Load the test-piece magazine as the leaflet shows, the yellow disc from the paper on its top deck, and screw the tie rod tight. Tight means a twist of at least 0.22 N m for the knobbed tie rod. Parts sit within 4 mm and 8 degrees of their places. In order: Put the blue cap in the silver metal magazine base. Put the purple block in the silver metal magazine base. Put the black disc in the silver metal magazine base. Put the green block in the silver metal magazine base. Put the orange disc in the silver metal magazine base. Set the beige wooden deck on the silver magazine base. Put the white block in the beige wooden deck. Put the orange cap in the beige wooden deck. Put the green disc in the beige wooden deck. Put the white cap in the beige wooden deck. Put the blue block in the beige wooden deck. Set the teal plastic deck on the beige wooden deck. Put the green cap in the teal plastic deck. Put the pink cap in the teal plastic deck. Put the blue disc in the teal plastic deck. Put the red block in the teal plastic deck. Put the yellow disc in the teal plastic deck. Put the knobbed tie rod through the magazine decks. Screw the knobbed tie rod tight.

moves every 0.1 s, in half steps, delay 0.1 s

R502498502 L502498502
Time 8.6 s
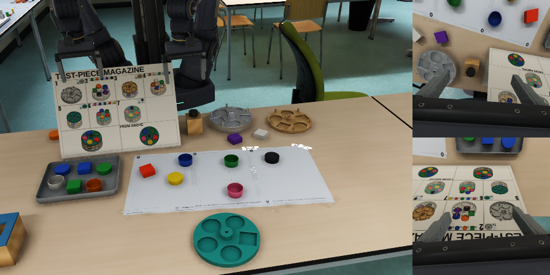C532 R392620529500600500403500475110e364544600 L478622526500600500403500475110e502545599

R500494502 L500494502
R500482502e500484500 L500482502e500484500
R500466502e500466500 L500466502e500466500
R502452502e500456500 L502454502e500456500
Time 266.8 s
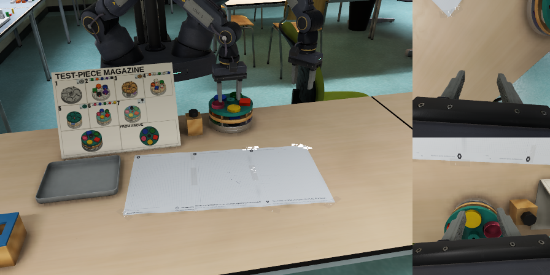C532 R514646534500600499402500480055e455540558 L582642555500600500430500572058e550527600

R445492411500494500500
R440492423500496500500
R433494427
R426496430500498500500
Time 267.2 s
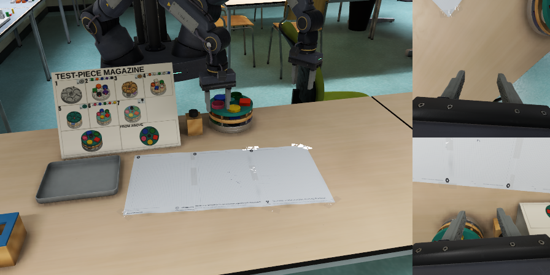C532 R503645515500600500403500476055e447540547 L583642555500600500430500572058e550527600

R417498438
R411496447
R412496452
R416500452
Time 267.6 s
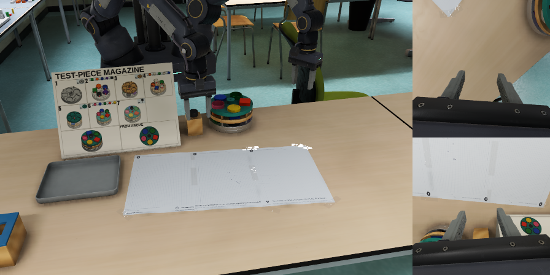C532 R486644501500600500403500475055e436538540 L583642555500600500430500572058e550527600

R412500452
R411498455
R408498461
R405500464
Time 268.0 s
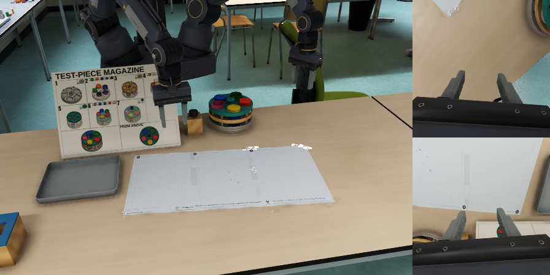C532 R468644490500600500403500475055e425536534 L583642555500600500430500572058e550527600

R401502466
R401502464
R398500467
R400496472
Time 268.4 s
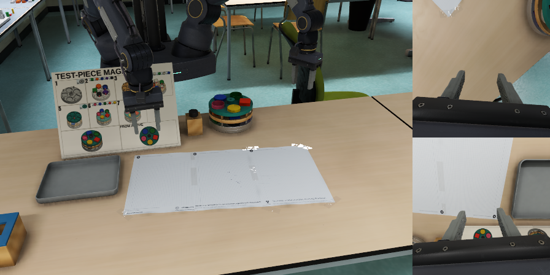C532 R447645482500600500403500475055e412534531 L583642555500600500430500572058e550527600

R400494472
R402496470
R399498473
R396496479
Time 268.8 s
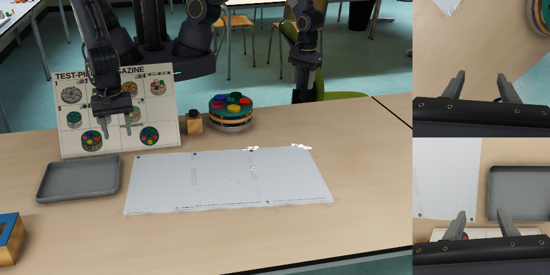C532 R426644475500600500403500475055e400534529 L582642555500600500430500572058e550527600

R401496486
R407496487
R421498486
R436498485
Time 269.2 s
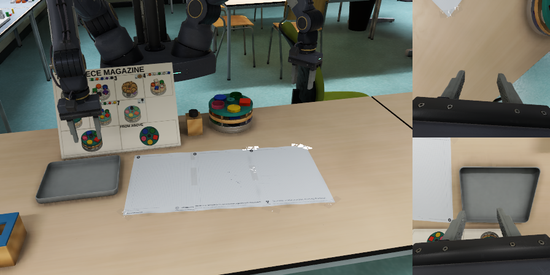C532 R405644471500600500403500475055e388534529 L582642555500600500430500572058e550527600

R455498489
R472498496
R486498499
hold
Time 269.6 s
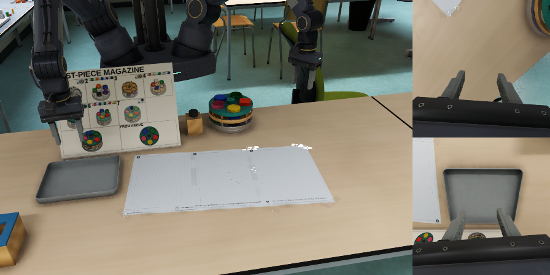C532 R395644468500600500403500475055e383535529 L582642555500600500430500572058e550527600

R500500502
hold
hold
hold
